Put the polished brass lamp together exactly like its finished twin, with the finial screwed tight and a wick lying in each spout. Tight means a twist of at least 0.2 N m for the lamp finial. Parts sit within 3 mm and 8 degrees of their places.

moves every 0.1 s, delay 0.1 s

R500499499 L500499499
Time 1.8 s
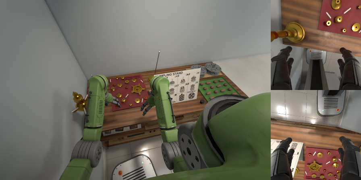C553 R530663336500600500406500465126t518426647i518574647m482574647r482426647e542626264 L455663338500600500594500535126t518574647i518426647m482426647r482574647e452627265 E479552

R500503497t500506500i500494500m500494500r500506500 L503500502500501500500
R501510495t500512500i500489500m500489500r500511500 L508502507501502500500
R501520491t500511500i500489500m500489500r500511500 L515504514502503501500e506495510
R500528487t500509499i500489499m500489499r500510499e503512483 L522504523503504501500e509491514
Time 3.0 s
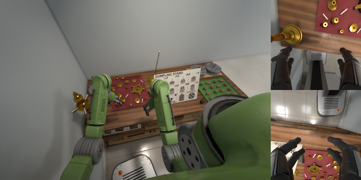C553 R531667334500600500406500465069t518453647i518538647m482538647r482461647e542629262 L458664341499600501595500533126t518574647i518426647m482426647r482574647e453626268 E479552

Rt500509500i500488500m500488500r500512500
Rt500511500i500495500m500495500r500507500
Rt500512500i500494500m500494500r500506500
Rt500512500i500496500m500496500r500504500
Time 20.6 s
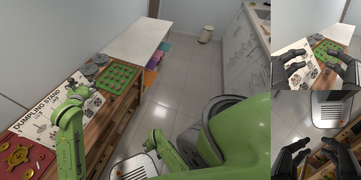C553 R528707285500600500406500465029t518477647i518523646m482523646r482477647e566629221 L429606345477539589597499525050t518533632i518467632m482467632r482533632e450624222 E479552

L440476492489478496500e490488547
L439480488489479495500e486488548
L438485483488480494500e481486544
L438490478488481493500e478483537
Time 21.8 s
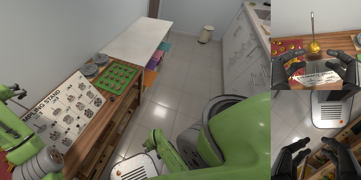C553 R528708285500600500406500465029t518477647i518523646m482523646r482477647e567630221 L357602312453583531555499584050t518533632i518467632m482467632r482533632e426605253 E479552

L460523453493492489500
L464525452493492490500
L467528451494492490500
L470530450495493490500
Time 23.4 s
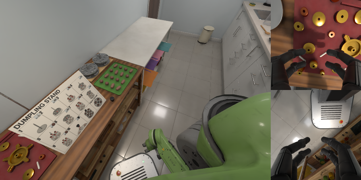C553 R528707285500600500406500465029t518477647i518523646m482523646r482477647e567630221 L321659229499600501530499595050t518533632i518467632m482467632r482533632e398608228 E479552

L502518486499500500500
L502510494499500500500
hold
hold
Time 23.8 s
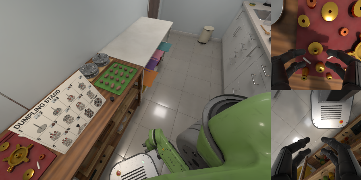C553 R528707285500600500406500465029t518477647i518523646m482523646r482477647e567630221 L321665223501600500529500596050t518533632i518467632m482467632r482533632e398611225 E479552

hold
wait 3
L502498501
hold
hold
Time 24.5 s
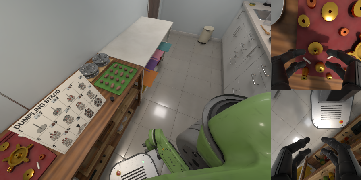C553 R528707285500600500406500465029t518477647i518523646m482523646r482477647e567630221 L322665223500600500529500596050t518533632i518467632m482467632r482533632e398611225 E479552

hold
L500505499
L500513498
Re500500501 L500520499e501513499
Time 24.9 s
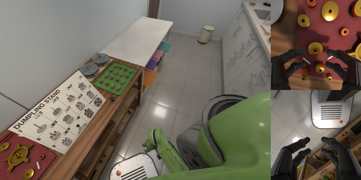C553 R528707285500600500406500465029t518477647i518523646m482523646r482477647e567630221 L321667223500600500529500596050t518533632i518467632m482467632r482533632e398611225 E479552

L501522499500500501500
L501521500
L501518500
L501514500
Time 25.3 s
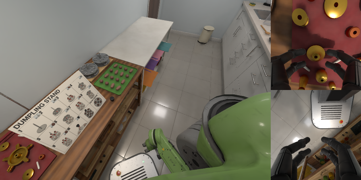C553 R528707285500600500406500465029t518477647i518523646m482523646r482477647e567630221 L321675223500600500529500596050t518533632i518467632m482467632r482533632e398616225 E479552

L501510500
hold
hold
L501499500
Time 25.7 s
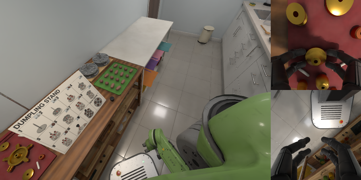C553 R528707285500600500406500465029t518477647i518523646m482523646r482477647e567630221 L321679223500600500529500596050t518533632i518467632m482467632r482533632e398617225 E479552

hold
Lt500497498i500503498m500503498r500497498
Lt500491498i500508498m500509498r500491498
Lt500495500i500505500m500505500r500495500
Lt500496498i500507497m500507497r500493497
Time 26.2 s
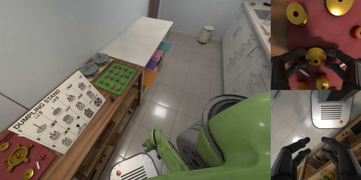C553 R528707285500600500406500465029t518477647i518523646m482523646r482477647e567630221 L321679223500600500529500596041t518528631i518471631m482471631r482529631e399618225 E479552

Lt500491495i500515493m500515493r500486493
Lt500488493i500519490m500519490r500481490
Lt500488494r500481491
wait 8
L500496500
L500493500
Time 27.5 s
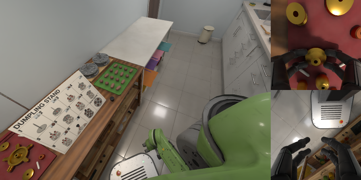C553 R528707285500600500406500465029t518477647i518523646m482523646r482477647e567630221 L321679223500600500529500596040t519528631i518472630m482472630r482528630e399618225 E479552

L501486500
L502480501500502500500
L505470503500509501500t500486493i500522489m500522489r500479489
L509463505501519501500t500484492i500524487m500524487r500476487
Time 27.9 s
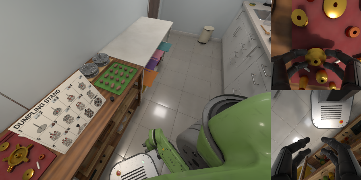C553 R528707285500600500406500465029t518477647i518523646m482523646r482477647e567630221 L322673223499600500532500595040t519528631i518472630m482472630r482528630e399616225 E479552

L518460511501532501500t500483491i500527485m500527485r500474485
L529463519500543500500
L540473527499548499500
L547485531498549497500m500526485
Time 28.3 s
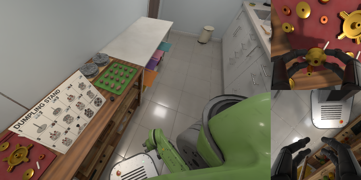C553 R528707285500600500406500465029t518477647i518523646m482523646r482477647e567630221 L330658229497600501573501568039t520528630i518472630m482472630r482528630e405614227 E479552

Re500501500 L551498533497549497500e540502510
L550507533498548498500e542504508
L545513529499543498500e538508504
L537514523500536498500e531511502
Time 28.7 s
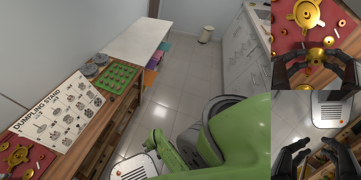C553 R528707285500600500406500465029t518477647i518523646m482523646r482477647e567630221 L350658242498600498600502506039t520528630i518472630m482472630r482528630e422616231 E479552

R500500500e499499500 L526513516501526498500e520512500
Re499497501 L517510510502518498500e512509499
L509506504501509498500e505504499
Le502501500
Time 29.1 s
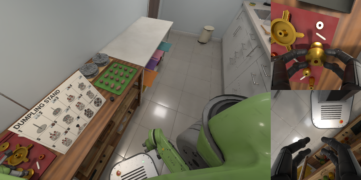C553 R528707285500600500406500465029t518477647i518523646m482523646r482477647e567630221 L360663248499600500596500472039t520528630i518472630m482472630r482528630e432621231 E479552

hold
hold
hold
L500504500
L501511500
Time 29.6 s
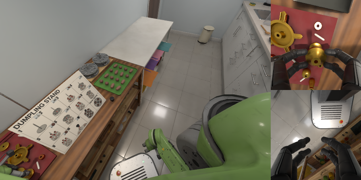C553 R528707285500600500406500465029t518477647i518523646m482523646r482477647e567630221 L360664248500600500596500471039t520528630i518472630m482472630r482528630e432621231 E479552

L501517500
L501519500
L501518500
L501515500
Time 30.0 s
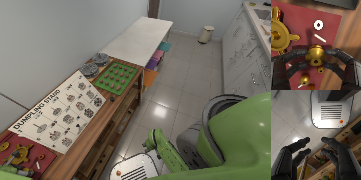C553 R528707285500600500406500465029t518477647i518523646m482523646r482477647e567630221 L360671248501600500596499471039t520528630i518472630m482472630r482528630e433625231 E479552

L501511500
L501508500
L501504500i501526485m501526485r501473485
Li501526485m501526485r501473485
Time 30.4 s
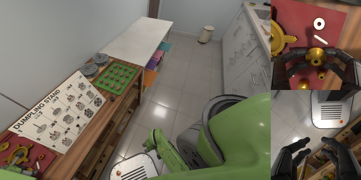C553 R528707285500600500406500465029t518477647i518523646m482523646r482477647e567630221 L360676248501600500596499471039t520528630i518472630m482473630r482528630e434627231 E479552

Li501526485m501526485r501473485
Lt498484492i501527485m501526485r501473485
L500501500t499487494i501521490m501521490r501479490
Lt500495498i500508497m500508497r500492497
Lt501500499i500499500m500500501r500500501
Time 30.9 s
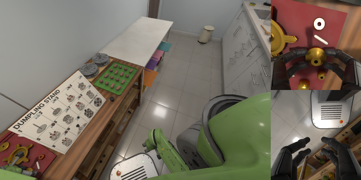C553 R528707285500600500406500465029t518477647i518523646m482523646r482477647e567630221 L360676248500600500596500471040t519528631i518472630m482472630r482528630e433627231 E479552

Lt500501500m500499500r500501500
L501501500t500502500i500497500m500497500r500502500
Lt500503500i500497500m500496500r500503500
Lt500505503i500494503m500494503r500506503
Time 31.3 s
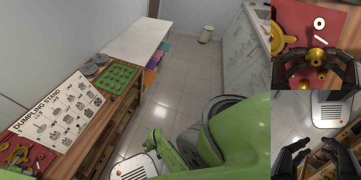C553 R528707285500600500406500465029t518477647i518523646m482523646r482477647e567630221 L360677248500600500596499471043t520529630i518471630m482471631r482529631e434628231 E479552

Lt499504504i500495504
Lt499503503i500497503r500503503
Lm500499501
L500498500
L500492500
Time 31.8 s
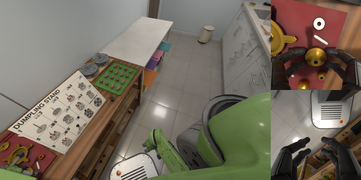C553 R528707285500600500406500465029t518477647i518523646m482523646r482477647e567630221 L360677248500600500596499471052t519534634i518465634m482466634r482534634e434628231 E479552

L502485500501501500500
L507477500505502499500t499500500
L513472501511502497500
L520467501520499494500
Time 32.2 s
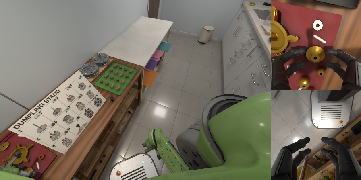C553 R528707285500600500406500465029t518477647i518523646m482523646r482477647e567630221 L361671248501600502595500470052t519534634i518466634m482466634r482534634e434625230 E479552

L522464501528494491500
L511466500533484492500e508483490
L496473500534476494500e504496491
L486487498533477496500e502507492
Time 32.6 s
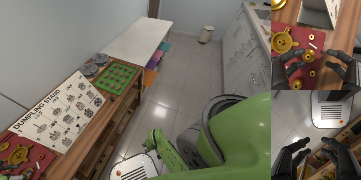C553 R528707285500600500406500465029t518477647i518523646m482523646r482477647e566630221 L368657250507592538598501480052t518534634i518466634m482466634r482534634e438617227 E479552

Re500501500 L483499497531482498500e500510493
Re500499500 L485507497526488500500e499511494
L489510498519493501500
L494512499512497501500
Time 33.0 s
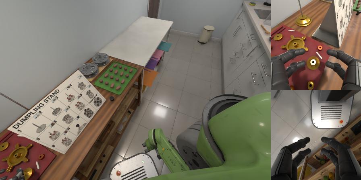C553 R528706285500600500406500465029t518477647i518523646m482523646r482477647e567629221 L362653250495568574600500507052t518534634i518466634m482466634r482534634e439619224 E479552

L498510499508498501500
L500506499
L500502500
hold
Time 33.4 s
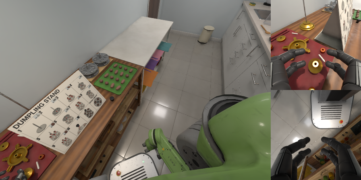C553 R528707285500600500406500465029t518477647i518523646m482523646r482477647e567629221 L360657250492557582600500510052t518534634i518466634m482466634r482534634e438622223 E479552

hold
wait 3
Lt500505505i500495505m500495505r500505505
Lt500518511i500483511m500483511r500518511
Lt500528512i500472512m500472512r500528512
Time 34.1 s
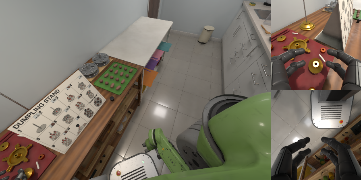C553 R528707285500600500406500465029t518477647i518523646m482523646r482477647e567629221 L360657250492557581600500510059t518537637i518462637m482462637r482538637e438622223 E479552

Lt500531507i500468507m500468507r500531507
Li500481503m500481503r500519503
Lt500512500i500489500m500488500r500511500
Li500496500m500496500
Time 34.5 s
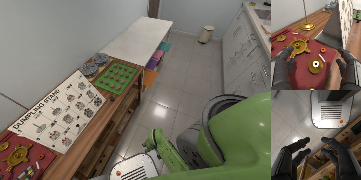C553 R528707285500600500406500465029t518477647i518523646m482523646r482477647e567629221 L360657250492557581600500510126t518571647i518429647m482429647r482571647e438622223 E479552

hold
Lr500501500
Lt501496500i500503500m500503500r500498500
Lt501490500i500509500m500509500r500492500
Lt500489500i500512500m500512500r500489500
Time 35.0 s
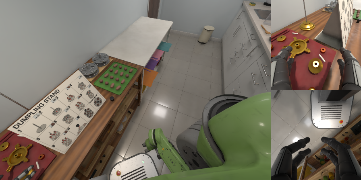C553 R528707285500600500406500465029t518477647i518523646m482523646r482477647e567629221 L360657250492557581600500510126t518572647i518428647m482428647r482572647e438622223 E479552

Lt500490500i500511500m500511500r500489500
Lt500493500i500511500m500511500r500490500
Lt500494500i500511500m500511500r500490500
Lt500495500i500511500m500511500r500490500
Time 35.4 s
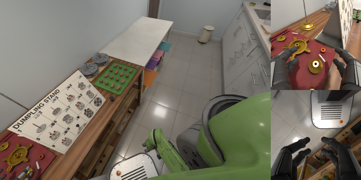C553 R528707285500600500406500465029t518477647i518523646m482523646r482477647e567629221 L360657250492557581600500510100t519559647i518443647m482443647r482558647e438622223 E479552

Lt500494500i500511500m500511500r500490500
Lt500493500i500510500m500510500r500490500
Lt500492500i500504500m500504500r500491500
Lt500492500i500504500m500504500r500496500
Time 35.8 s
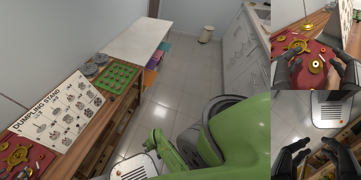C553 R528707285500600500406500465029t518477647i518523646m482523646r482477647e567629221 L360657250492557581600500510079t519551647i518456647m482456647r482546647e438622223 E479552

Lt500495500i500501500m500501500r500500499
Lt500495500i500514499m500514499r500488499
Lt500501500i500501500m500501500r500498500
Lt500497499
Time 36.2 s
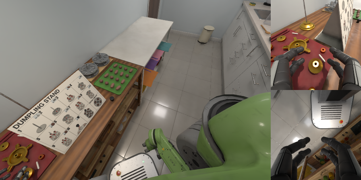C553 R528707285500600500406500465029t518477647i518523646m482523646r482477647e567629221 L360657250492557581600500510065t519544647i518463647m482462647r482539646e438622223 E479552

hold
L501501500
L501506500
L501512500500501500500
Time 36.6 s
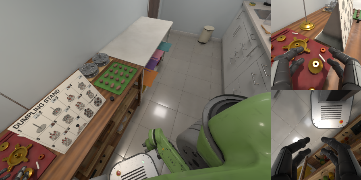C553 R528707285500600500406500465029t518477647i518523646m482523646r482477647e567629221 L360658250492557581600500510067t518542646i518458647m482458647r482541647e438622223 E479552

L501518500
L501521500
L500520501
L500517500
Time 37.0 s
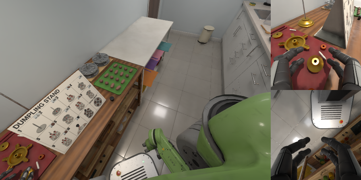C553 R528707285500600500406500465029t518477647i518523646m482523646r482477647e567629221 L360665250493557582600500509067t518542646i518458647m482458647r482541647e438625223 E479552

L501513500
L501509500
L500505500
hold
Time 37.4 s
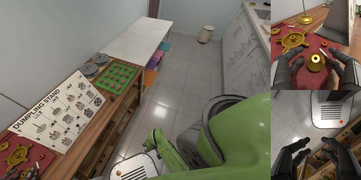C553 R528707285500600500406500465029t518477647i518523646m482523646r482477647e567629221 L360671250493557582600500509067t518542646i518458647m482458647r482541647e437627223 E479552

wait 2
Lt500494501i500506500m500506500r500495500
Lt500489501i500511500m500511500r500489500
Lt500488500i500512500m500512500r500488500
Lt500496499i500506499m500506499r500494499
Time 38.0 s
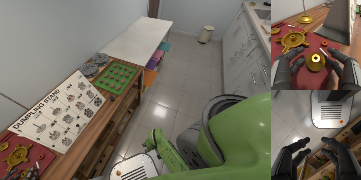C553 R528707285500600500406500465029t518477647i518523646m482523646r482477647e567629221 L360671250493557582600500509057t518536647i518463647m482463647r482537647e437627223 E479552

Lt500488496i500518495m500520495r500480495
Lt500479493i500531489m500534488r500466488
Lt500476491i500534486m500540484r500460484
Lt500489496i500517493m500535487r500465487
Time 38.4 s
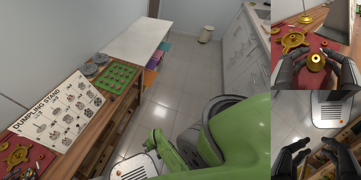C553 R528707285500600500406500465029t518477647i518523646m482523646r482477647e567629221 L360671250493557582600500509021t518520643i518483643m482467646r482533647e437627223 E479552

Lt500516506i500477508m500505500r500494500
Lt500518507i500474510m500506501
Lm500507501r500492500
Lm500509499r500490499
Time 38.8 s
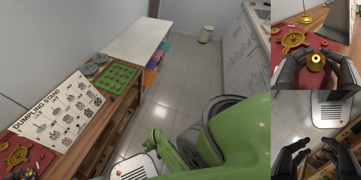C553 R528707285500600500406500465029t518477647i518523646m482523646r482477647e567629221 L360671250493557582600500509026t518523645i518481644m482466647r482534647e437627223 E479552

L501500501m500510499r500489499
Lm500511498r500488498
Lm500513498r500487498
Lm500514498r500486498
Lm500515497
Lm500516497r500485497
Lr500484496
Lm500518496r500483496
Lm500519496r500482496
Lm500520495r500481495
Lm500521495
Lr500480495
Lm500522494r500479495
Lm500523494r500478494
L500499501m500524493r500477494
L500497500m500525493r500476494
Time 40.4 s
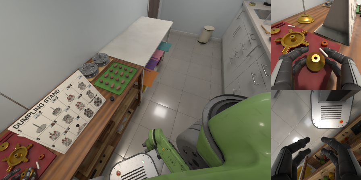C553 R528707285500600500406500465029t518477647i518523646m482523646r482477647e567629221 L360671250493557582600500509039t518528646i518472646m482467647r482533647e437627223 E479552

L500494500r500476493
L500492500m500526492r500475493
L501491500500500501500m500527492r500474492
L501490500m500528491r500473492
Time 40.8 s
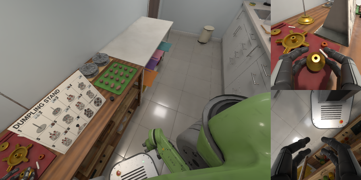C553 R528706285500600500406500465029t518477647i518523646m482523646r482477647e567629221 L360669250493557582600500509039t518528646i518472646m482467647r482533647e438626223 E479552

L500487501m500529491r500472491
L500483501
L496477506501502500500m500530490r500471490
L491469514501505500500m500531490r500470490
